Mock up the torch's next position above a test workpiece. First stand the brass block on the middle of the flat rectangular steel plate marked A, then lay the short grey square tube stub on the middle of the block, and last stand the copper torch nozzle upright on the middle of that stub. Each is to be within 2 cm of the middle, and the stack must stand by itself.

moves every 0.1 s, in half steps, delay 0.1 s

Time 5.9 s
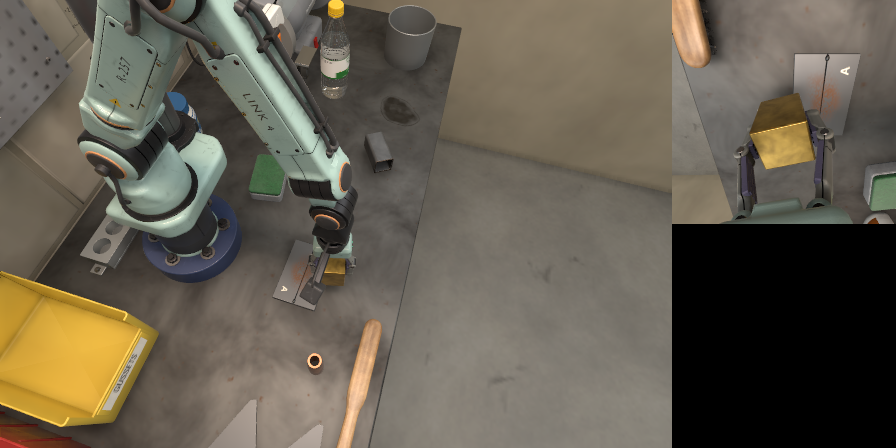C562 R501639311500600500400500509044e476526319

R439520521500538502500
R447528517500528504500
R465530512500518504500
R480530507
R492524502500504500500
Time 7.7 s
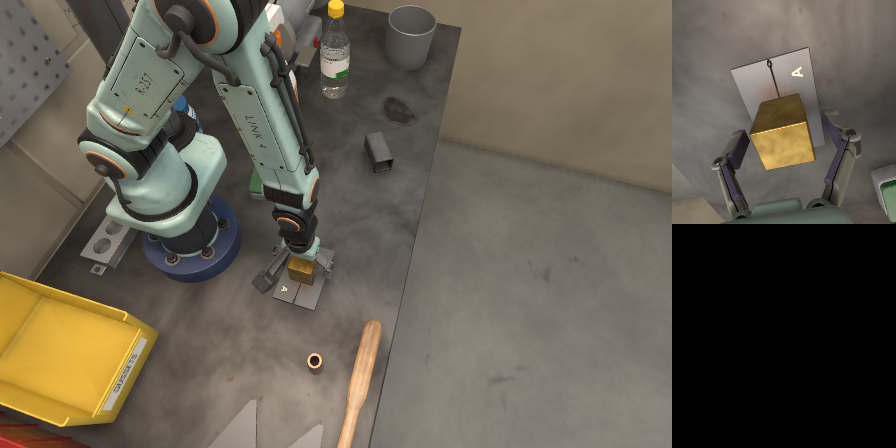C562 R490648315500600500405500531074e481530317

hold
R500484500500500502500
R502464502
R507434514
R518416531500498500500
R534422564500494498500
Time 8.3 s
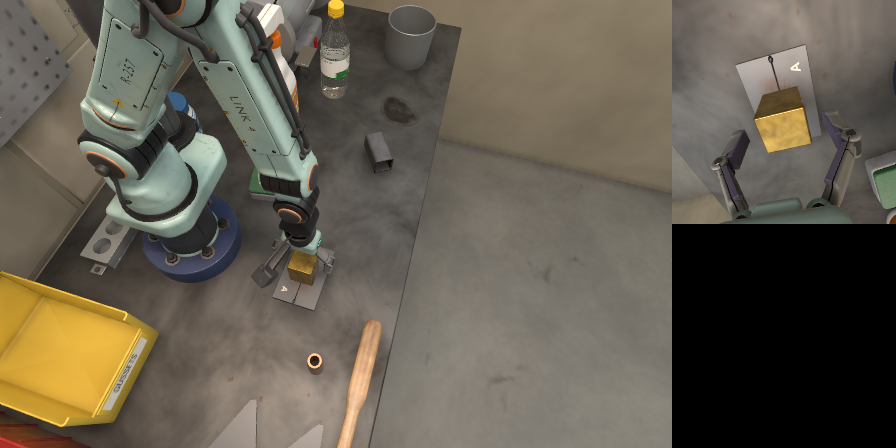C562 R490642316499600500405499531074e477527319

R551440595500488498500
R563462618500480498500
R569476628500472500503
R571486632500468500500
R570492634500464500500
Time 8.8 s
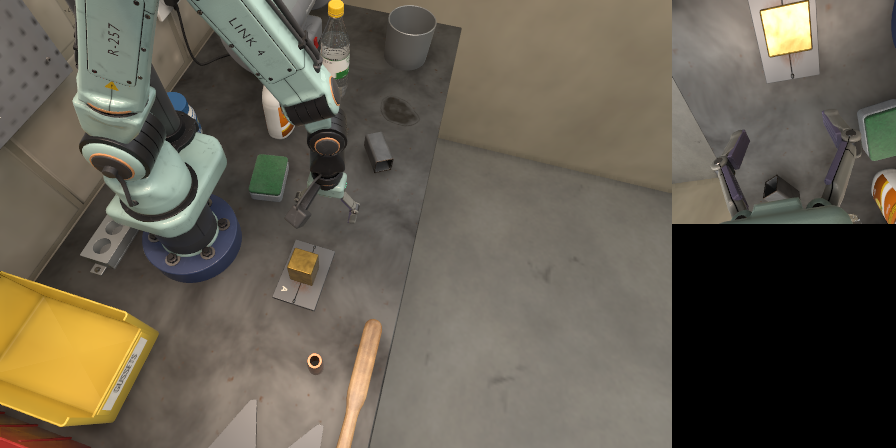C562 R503631338500600499402500518077e471522331

R570500634500464500495
R570504634502464500500
R570512634502464500500
R571516632502464498500
R567526630500464498500
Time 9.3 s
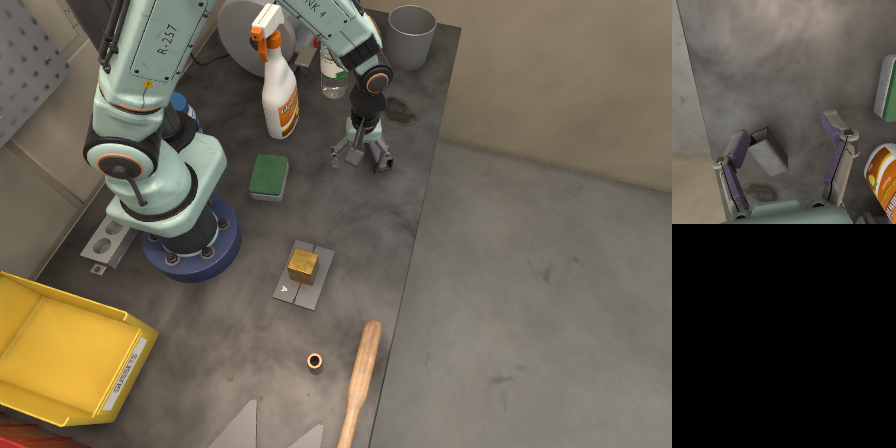C562 R516632361499600500400499495072e479527339

R563532620500468498500
R551536597500474500500
R536534568502482500500
R522526539
hold
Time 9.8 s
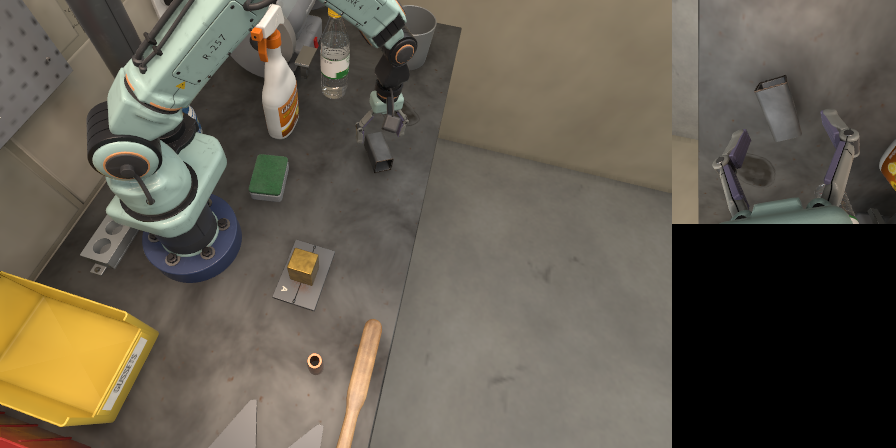C562 R527638382499600500403499477072e490539351

R506506506500498498500
hold
R500500500
hold
R500502500
R500516500
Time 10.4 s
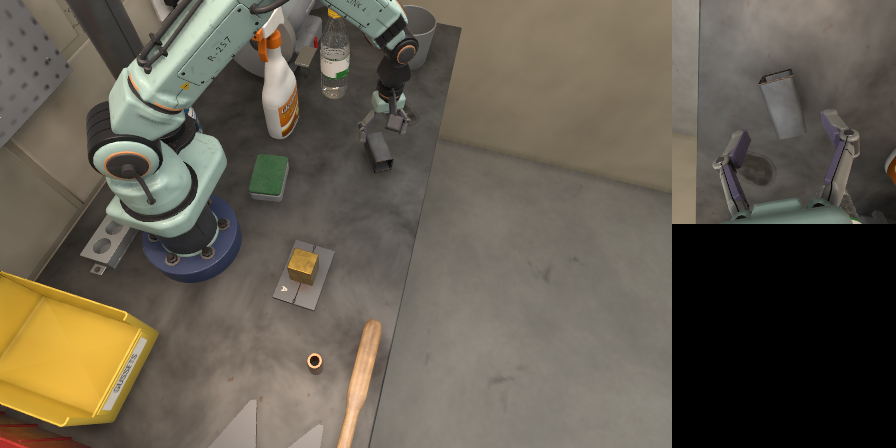C562 R528639383500600500403500475072e491541353

R500534500
R500556500
R500570500
R500566500
R500554500
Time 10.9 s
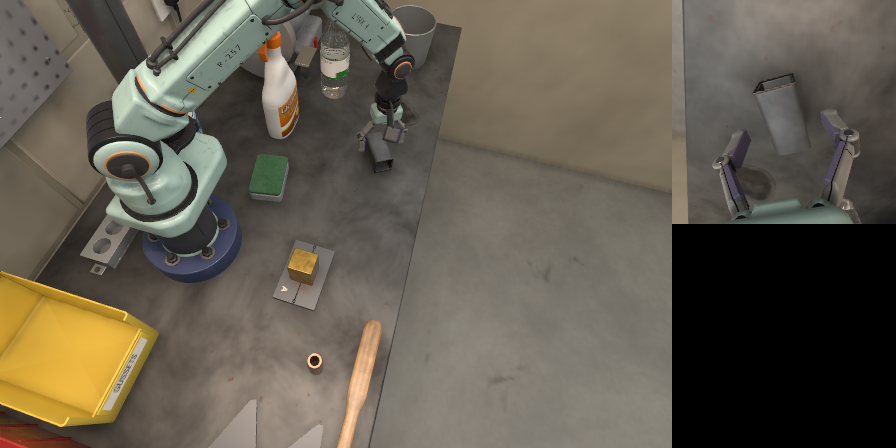C562 R528648383500600500403500475072e494546354

R500532500
hold
hold
R500502498500500500460
R500502498500500500460
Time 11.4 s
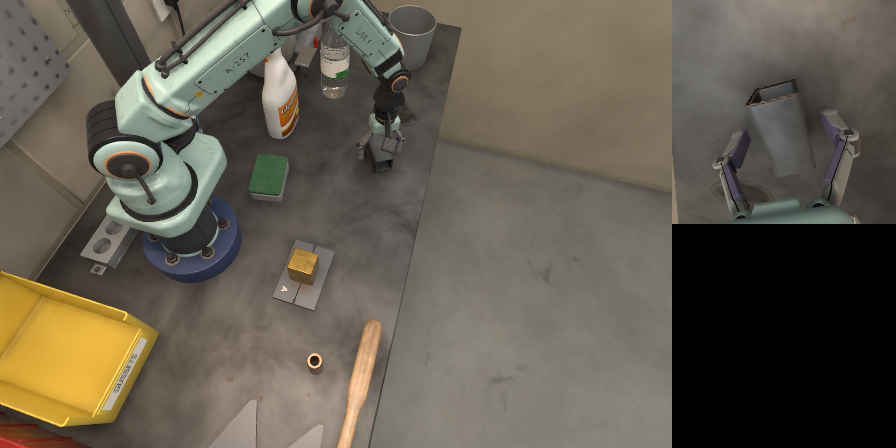C562 R528653383500600500403500475072e496550355

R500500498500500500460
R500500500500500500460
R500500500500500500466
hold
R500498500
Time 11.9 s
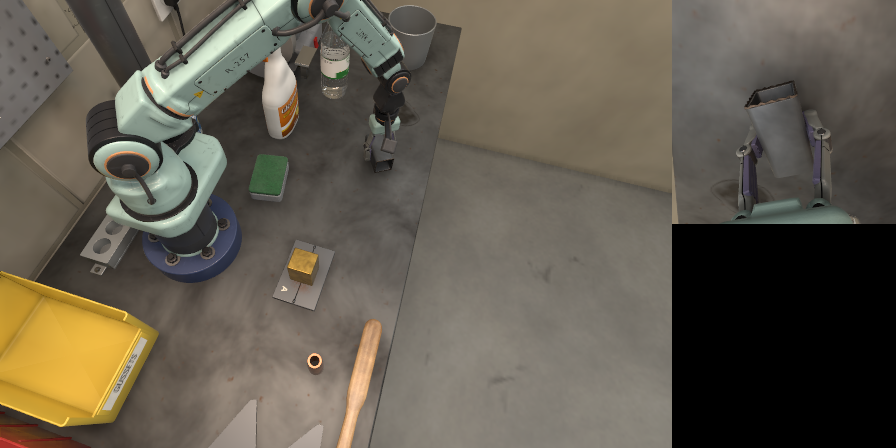C562 R528653383500600500403500475039e496550355

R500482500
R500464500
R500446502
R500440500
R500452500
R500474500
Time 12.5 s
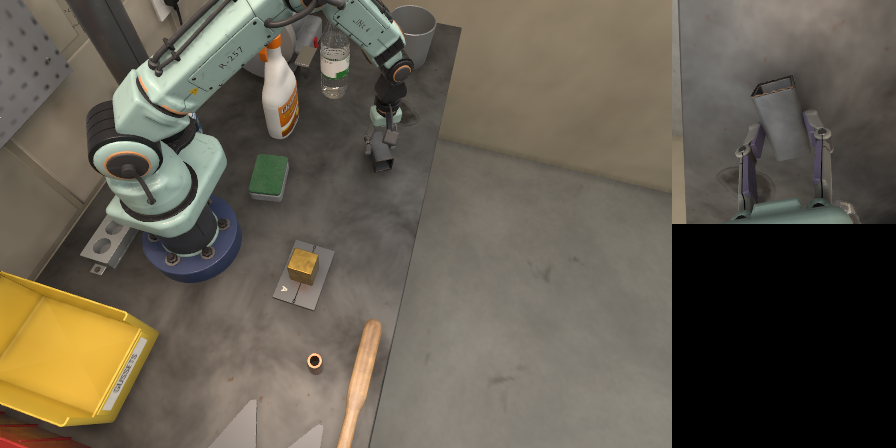C562 R528647383500600500403500475041e494546354

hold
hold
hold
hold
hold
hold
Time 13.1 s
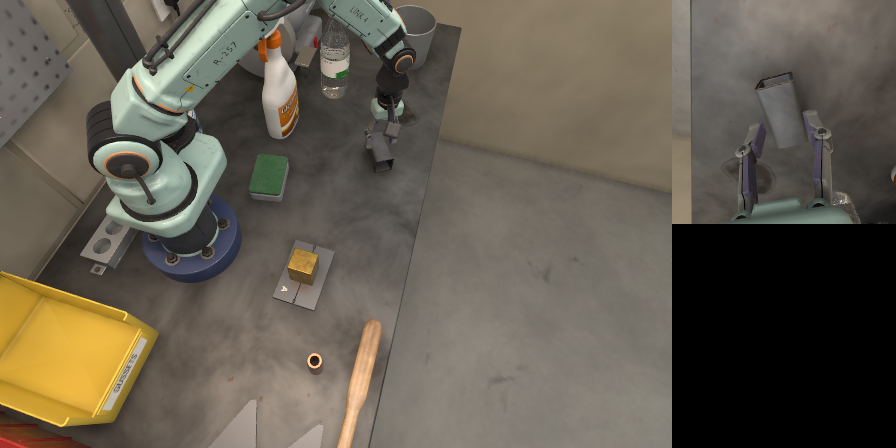C562 R528643383500600500403500475041e493544353

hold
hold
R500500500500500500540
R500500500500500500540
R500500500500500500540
